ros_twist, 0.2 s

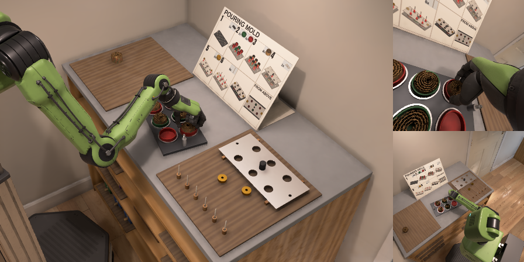R 494 -370 48, 0 0 -100, 70 -72 0, 44, tips 16 14 125, 24 73 125, 6 75 125, -10 43 56. Base. Camera -393 -1100 1120, 57 44 -69, 63 -78 1

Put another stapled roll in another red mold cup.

twist: {linear: {x: 0.000, y: 0.000, z: 0.000}, angular: {x: 0.00, y: 0.00, z: 0.00}}
gripper: {position: 0.048}
thumb: {thumb_x: -0.001, thumb_y: -0.027, thumb_z: 0.001}
index: {index_x: 0.000, index_y: 0.017, index_z: 0.001}
middle: {middle_x: 0.000, middle_y: 0.022, middle_z: 0.001}
ring: {ring_x: 0.000, ring_y: 0.000, ring_z: 0.000}
cmd_vel: {linear: {x: 0.000, y: 0.000}, angular: {z: 0.00}}
